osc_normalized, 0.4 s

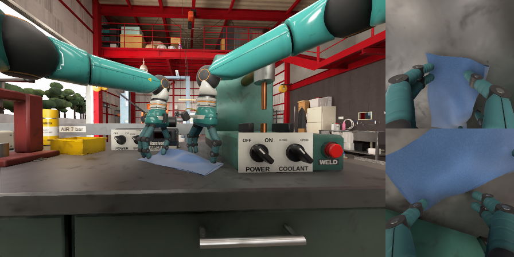R 595 -51 844, 10 6 -99, 84 53 12, 84, tips 0 -52 146, 12 50 147, -12 50 147. L 630 105 841, -7 4 -100, 81 -58 -8, 57, tips 0 36 145, 12 -38 146, -12 -38 146. Camera 179 -4 930, 100 -4 -2, -4 -100 0

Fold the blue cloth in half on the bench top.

[0.001, -0.005, 0.005, 0.000, 0.000, 0.000, -0.35, 0.000, 0.000, 0.000, 0.000, 0.000, 0.000, 0.000, 0.000, 0.000, 0.018, 0.006, 0.004, 0.002, 0.003, -0.079, 0.02, 0.000, 0.013, 0.002, 0.000, 0.000, 0.000, 0.000, 0.000, 0.000]
